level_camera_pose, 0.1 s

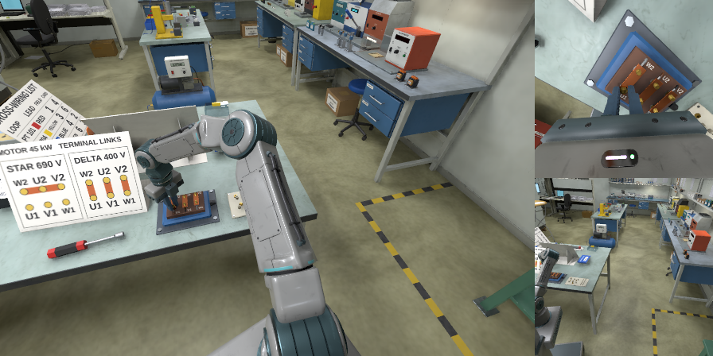R -332 652 566, 0 100 0, 54 0 84, 14. Base. Camera 722, 0 68 73, 100 0 0
R417663391500600500554500584014 B500500500

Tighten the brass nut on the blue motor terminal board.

R417663392500600500563500578008
